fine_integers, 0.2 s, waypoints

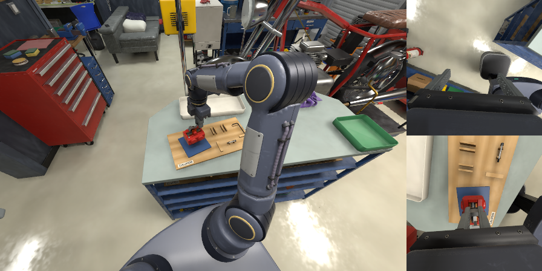R 461 -262 154, -1 0 -100, -100 -4 1, 17. L 336 380 286, 0 0 -100, 0 -100 0, 110. Base. Head -30 51. Camera 38 -37 658, 54 -32 -78, -50 -87 0
46146,-26196,15398,22640,-21701,-35,1719,33553,38012,28586,31410,-2,-32,11000,0,0,0,-5250,8894

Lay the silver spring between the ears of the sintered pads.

46441,-25772,15373,22112,-22325,-55,0,33539,37993,28595,31409,-1,-17,11000,5,6,2,-5246,8894
